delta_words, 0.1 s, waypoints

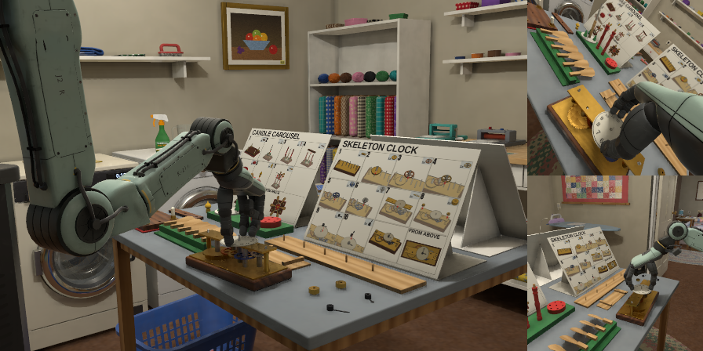R -64 323 1174, -1 100 0, 48 0 88, 59, tips 19 16 149, 31 93 150, 9 95 150, -13 51 68. Base. Camera 415, 0 16 99, 100 3 0

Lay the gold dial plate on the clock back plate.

R down 3 cw 1 close 15t501517498i499493499m500491498r500499500 B501500501
